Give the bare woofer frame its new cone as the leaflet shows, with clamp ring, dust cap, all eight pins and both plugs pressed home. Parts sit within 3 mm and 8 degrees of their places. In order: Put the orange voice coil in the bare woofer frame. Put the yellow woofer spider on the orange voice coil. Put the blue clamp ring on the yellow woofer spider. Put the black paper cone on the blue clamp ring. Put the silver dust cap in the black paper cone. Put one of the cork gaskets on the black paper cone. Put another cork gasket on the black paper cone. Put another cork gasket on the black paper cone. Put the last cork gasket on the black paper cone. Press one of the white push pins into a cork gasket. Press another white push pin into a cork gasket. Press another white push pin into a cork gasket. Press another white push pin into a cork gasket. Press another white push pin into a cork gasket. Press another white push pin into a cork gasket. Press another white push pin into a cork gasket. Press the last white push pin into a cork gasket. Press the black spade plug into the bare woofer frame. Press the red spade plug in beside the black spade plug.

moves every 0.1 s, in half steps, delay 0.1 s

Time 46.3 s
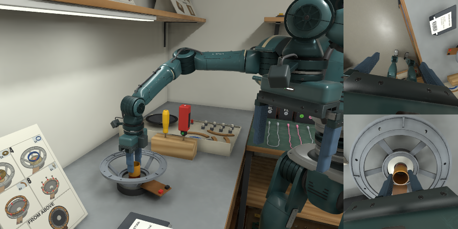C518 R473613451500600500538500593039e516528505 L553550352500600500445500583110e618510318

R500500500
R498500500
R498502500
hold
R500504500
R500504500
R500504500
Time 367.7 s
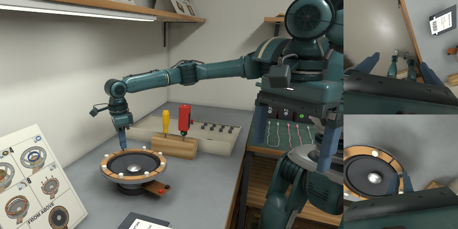C518 R461603474509600503467500594012e520541511 L553550352500600500445500583110e618512318

R500510500
R500510500
R500510500
R500510500
R500512500
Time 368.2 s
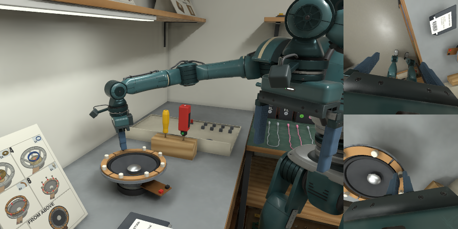C518 R461605474508600503467500594012e520541511 L553550352500600500445500583110e618512318

R500512500
R500514500
R500516500
R500518500
R500516500
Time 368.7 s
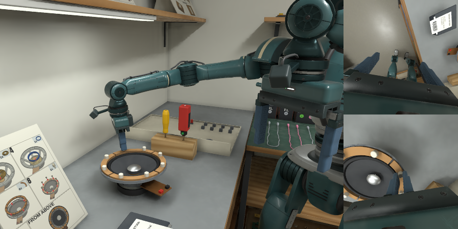C518 R461605474508600503467500594012e520542511 L553550352500600500445500583110e618512318

R500514500
R500516500
hold
R498502500
hold
hold
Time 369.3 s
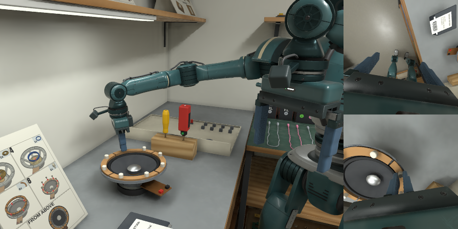C518 R461606474509600503467500594012e520542511 L553550352500600500445500583110e618512318

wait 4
R498500500
hold
R496498500
R496496500
R498496500
hold
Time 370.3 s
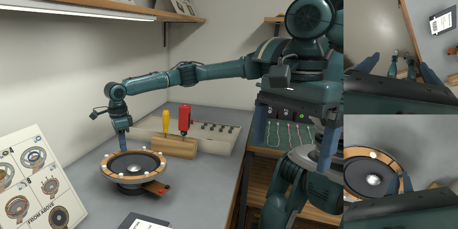C518 R461606474509600503467500594012e519542510 L553550352500600500445500583110e618512318

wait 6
R500500500500500500500
hold
hold
hold
R500500500500500500516
hold
hold
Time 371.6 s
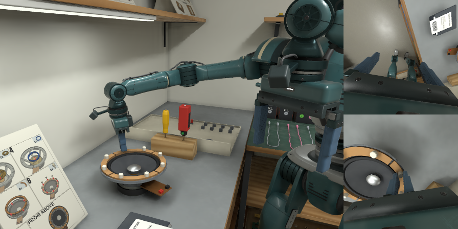C518 R461606474509600503467500594018e520542511 L553550352500600500445500583110e618512318

hold
hold
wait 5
R500486500e500488502
R500472500500500502500
R498462500500504502500
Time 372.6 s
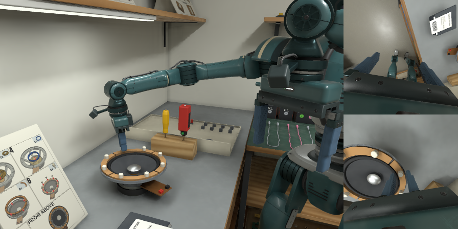C518 R460604474509600503467500594028e520541511 L553550352500600500445500583110e618511318

R498458504500510500500
R501462514500520502500
R504470530500530504500
R505476546500534504500
R509480558498534504500
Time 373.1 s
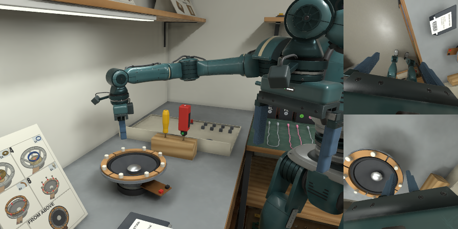C518 R461594478506600502484499599028e521537515 L553550352500600500445500583110e618511318

R514484565498536504500
R518486571500536504500
R528488573502534504500
R536490572502534504500
R544490578500534504500
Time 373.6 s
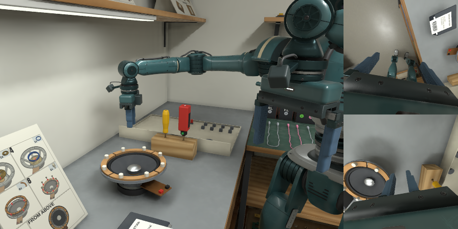C518 R466590497502600500518499598028e530533530 L553550352500600500445500583110e618511318

R551490585500534502500
R551490589502532502500
R551490587502532502500
R553492585502532502500
R555494585502532502500
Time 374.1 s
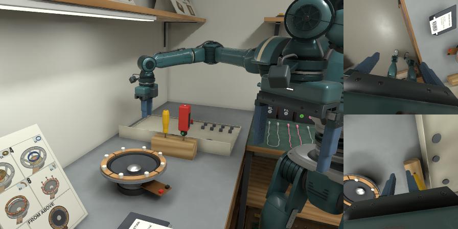C518 R480587521499600501548499588028e548523546 L553550352500600500445500583110e618511318

R555496585502532504500
R553498587502532504500
R551500587502532502500e563474521
R551504585502534502500
R551510581502536502500
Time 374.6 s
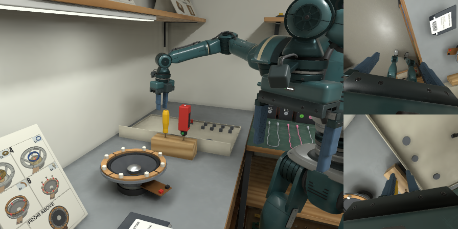C518 R494587544497600504573499569028e566513554 L553550352500600500445500583110e618511318

R550514579504534502500
R546518580506534502500
R546524578504536502500
R546530576504536504500
R546534576504536504500
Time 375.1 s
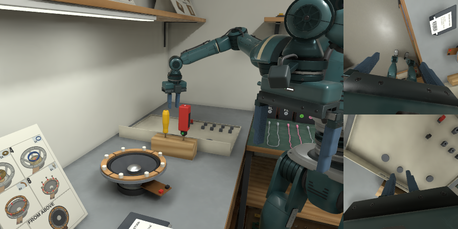C518 R508592566497600508592499540028e578508556 L553550352500600500445500583110e618511318

R542536570504534502500
R538538564504534502500
R535536558504536502500e506514504
R535532554502536500500
R537532552502536500500
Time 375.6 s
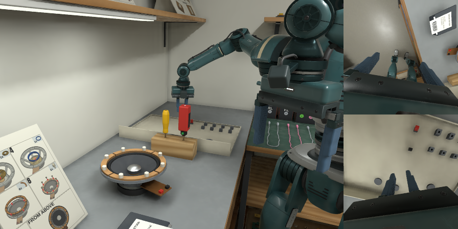C518 R519602584499599512600500507028e581509557 L553550352500600500445500583110e618511318

R537534550502536500500
R532536544502534500500
R526538539502534500500
R520538529502532500500
R511536519502528500500
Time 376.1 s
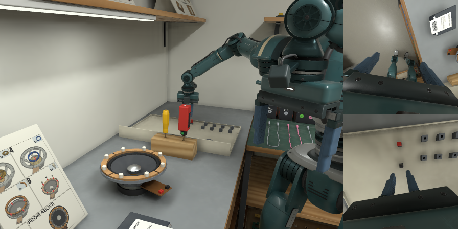C518 R528612597503599513596500474028e579514557 L553550352500600500445500583110e618511318

R507536510502518500500
R502536502502508500500
R500528500
R500516500
R500506500
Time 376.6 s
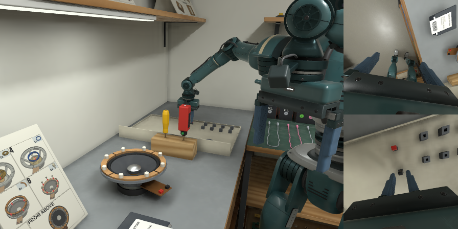C518 R529621599505599514593501463028e574519557 L553550352500600500445500583110e618511318

hold
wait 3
R500502500
R498506500498498498500
R498510500498496498500
R498512500
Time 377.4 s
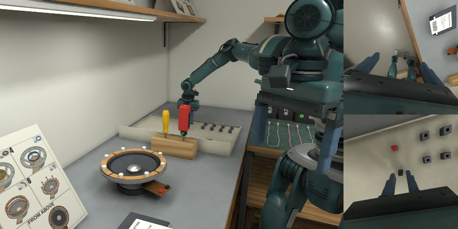C518 R529622599506599513593500464028e573520557 L553550352500600500445500583110e618511318

R500512500
R500510500
R500508498
R500506498
R502506500
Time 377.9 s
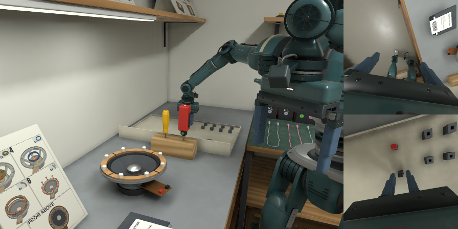C518 R529625598506599513593499464028e572522557 L553550352500600500445500583110e618511318

hold
hold
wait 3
R500500500500500500471
hold
hold
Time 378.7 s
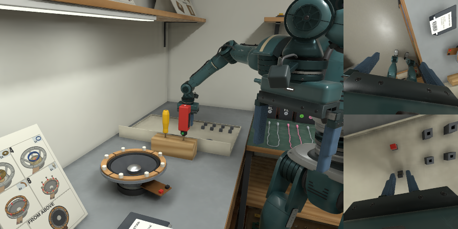C518 R529626598506599513593500464025e572523557 L553550352500600500445500583110e618511318

hold
hold
hold
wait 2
R500488500
R500474500500498500500
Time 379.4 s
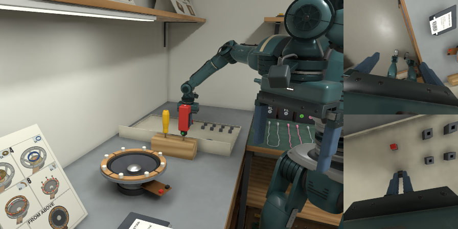C518 R529625598506599513593500464012e572523557 L553550352500600500445500583110e618511318

R500462500498494500500
R496458496498490498500
R479464485496480496500
R460470470492472496500
R441478455492468494500
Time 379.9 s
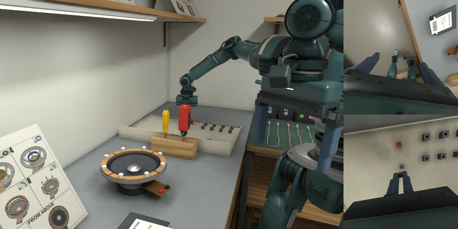C518 R526615596506599511597497476012e575518557 L553550352500600500445500583110e618511318

R429482446494466494500
R420486438494468496500
R420490434492472496500
R422490432492472496500
R424488430494472496500
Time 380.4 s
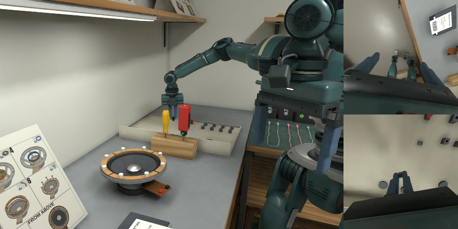C518 R505611580507600506600492506012e565519555 L553550352500600500445500583110e618511318

R430484426494470496500
R436480421494470496500
R445472419496474500500
R453466414500478504500
R463462412502482506500
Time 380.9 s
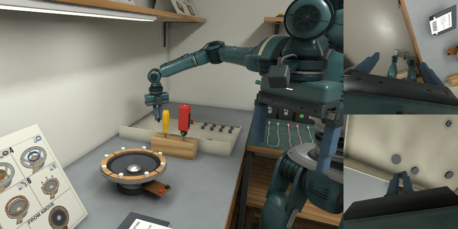C518 R488605559508600504594491532012e553523550 L553550352500600500445500583110e618511318

R469464410502484508500
R475472407502488506500
R479478405502490504500
R489484402500494504500
R498488400500498504500
